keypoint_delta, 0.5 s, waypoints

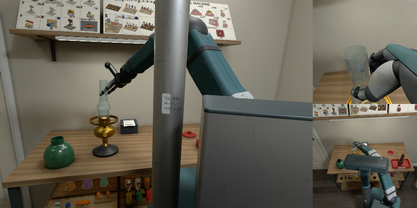R -271 165 923, -76 65 9, 12 0 99, 37, tips 15 21 124, 21 73 125, 4 73 125. Camera 504, 1 23 97, 100 -2 0

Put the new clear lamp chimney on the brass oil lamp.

R498509499501498517499498487t501513498i500492498m500495499
